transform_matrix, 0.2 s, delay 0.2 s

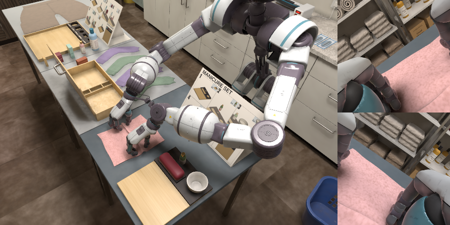R 787 -145 23, 2 0 -100, 100 4 2, 29, tips 21 24 154, 30 71 155, 6 76 154. L 790 26 23, 3 0 -100, -100 7 -3, 40, tips 21 -15 153, 30 -76 155, 6 -76 155. Base. Camera 1104 684 1064, -41 -54 -73, -82 57 3
right matrix: -0.037 0.999 0.018 0.787 0.999 0.037 -0.003 -0.145 -0.004 0.018 -1.000 0.023; gripper: 0.029; thumb: 0.021 0.024 0.154; index: 0.030 0.071 0.155; middle: 0.006 0.076 0.154
left matrix: -0.072 -0.997 0.027 0.790 -0.997 0.072 -0.002 0.026 0.000 -0.027 -1.000 0.023; gripper: 0.040; thumb: 0.021 -0.015 0.153; index: 0.030 -0.076 0.155; middle: 0.006 -0.076 0.155
base: 0.000 0.000 0.000

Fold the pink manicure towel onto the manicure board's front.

right matrix: -0.038 0.999 0.018 0.787 0.999 0.038 -0.004 -0.145 -0.004 0.018 -1.000 0.021; gripper: 0.020; thumb: 0.021 0.025 0.154; index: 0.030 0.061 0.154; middle: 0.006 0.068 0.155
left matrix: -0.072 -0.997 0.028 0.790 -0.997 0.071 -0.002 0.027 0.000 -0.028 -1.000 0.021; gripper: 0.031; thumb: 0.021 -0.017 0.153; index: 0.030 -0.068 0.154; middle: 0.006 -0.067 0.155
